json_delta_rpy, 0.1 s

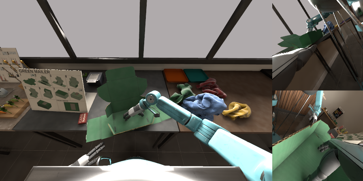R 390 14 865, 8 5 -100, -25 97 2, 96, tips 16 -11 122, 21 106 124, 4 106 125. L 160 239 772, 20 -42 -88, -74 53 -42, 30, tips 56 -104 74, 27 -143 97, 4 -154 102. Base. Head 0 49. Camera 117 0 1453, 66 0 -75, 0 -100 0

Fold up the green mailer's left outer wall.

{"right": {"grip": 0.91}, "left": {"position": {"x": 9.2, "y": 0.4, "z": -0.5}}}
